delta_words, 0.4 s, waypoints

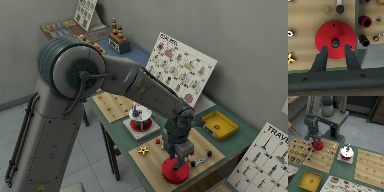R 78 656 479, -1 100 0, 52 0 -86, 33. Camera 731, -3 61 79, 100 5 0

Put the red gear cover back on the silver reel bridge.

R left 1 down 23 away 1 tipaway 0 open 4
